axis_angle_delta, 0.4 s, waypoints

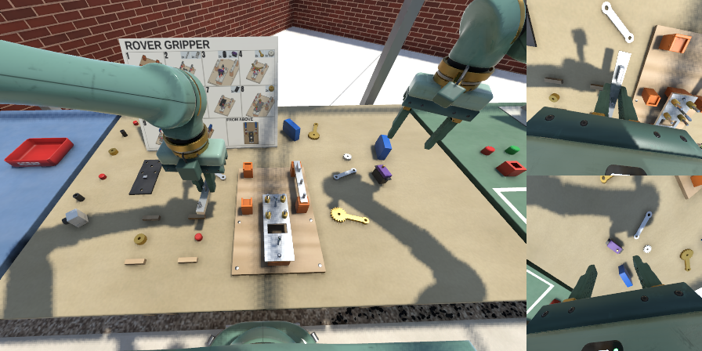R 505 -338 154, 0 0 -100, 50 87 0, 65. L 433 120 83, -1 1 -100, -6 -100 -1, 15. Base. Camera 183 -2 430, 62 -1 -78, -2 -100 0

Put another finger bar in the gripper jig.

right position: 0.0 0.1 -0.1; rotation: 0.04 -0.70 -0.71 0.4
left position: 2.8 -7.7 0.3; rotation: -0.15 -0.04 0.99 3.5; gripper: 0.6
